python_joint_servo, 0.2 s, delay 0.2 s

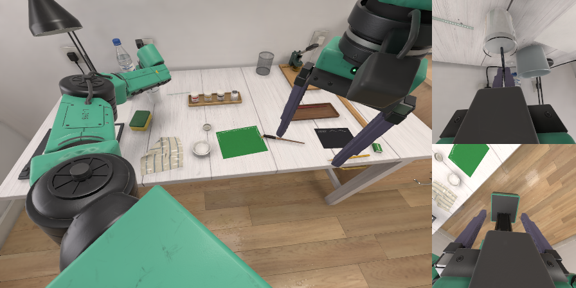R joints 128 18 -81 104 131 -99 93, 329 36 338, 0 0 -100, 0 -100 0, 80. L joints 73 73 -95 56 49 -53 -98, 460 738 106, 18 69 -70, -97 25 0, 4. Torso joints 679. Camera 110 49 553, 46 37 -80, 63 -78 0
right.servo_j([2.230, 0.310, -1.412, 1.822, 2.278, -1.726, 1.621])
right.gripper.move(0.080)
left.servo_j([1.279, 1.267, -1.651, 0.972, 0.847, -0.926, -1.709])
left.gripper.move(0.004)
torso.move(0.679)

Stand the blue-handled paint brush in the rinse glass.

left.servo_j([1.280, 1.266, -1.650, 0.971, 0.848, -0.928, -1.713])
left.gripper.move(0.032)
